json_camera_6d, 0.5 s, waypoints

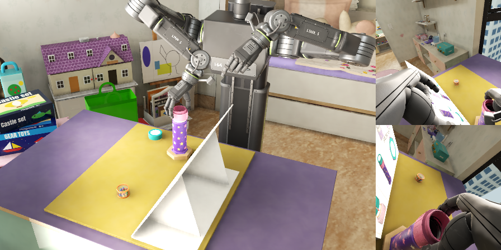R -31 -44 1394, 0 86 51, -87 26 -42, 51, tips 13 7 104, 20 71 106, 5 70 105, -9 36 47, -18 35 42. L 131 -174 1220, -41 59 70, 57 -43 70, 38, tips 12 -5 105, 13 -74 105, 5 -37 62, -9 -34 55, -19 -33 49. Base. Camera 868, 0 -86 -52
{"right": {"position": [-0.031, -0.044, 1.394], "rotation": [0.493, 0.446, -0.747, -0.870, 0.258, -0.420], "gripper": 0.051, "thumb": [0.013, 0.007, 0.104], "index": [0.020, 0.071, 0.106], "middle": [0.005, 0.070, 0.105], "ring": [-0.009, 0.036, 0.047], "little": [-0.018, 0.035, 0.042]}, "left": {"position": [0.131, -0.174, 1.220], "rotation": [-0.714, -0.682, 0.158, 0.569, -0.433, 0.699], "gripper": 0.038, "thumb": [0.012, -0.005, 0.105], "index": [0.013, -0.074, 0.105], "middle": [0.005, -0.037, 0.062], "ring": [-0.009, -0.034, 0.055], "little": [-0.019, -0.033, 0.049]}, "base": [0.000, 0.000, 0.000]}

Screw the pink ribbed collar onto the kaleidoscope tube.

{"right": {"position": [-0.029, -0.044, 1.395], "rotation": [0.087, 0.513, -0.854, -0.996, 0.045, -0.075], "gripper": 0.036, "thumb": [0.015, 0.027, 0.102], "index": [0.020, 0.061, 0.104], "middle": [0.005, 0.062, 0.104], "ring": [-0.009, 0.035, 0.047], "little": [-0.018, 0.035, 0.042]}, "left": {"position": [0.131, -0.173, 1.220], "rotation": [-0.714, -0.682, 0.159, 0.569, -0.433, 0.699], "gripper": 0.038, "thumb": [0.013, -0.004, 0.105], "index": [0.013, -0.074, 0.105], "middle": [0.005, -0.037, 0.062], "ring": [-0.009, -0.034, 0.056], "little": [-0.018, -0.033, 0.049]}, "base": [0.000, 0.000, 0.000]}
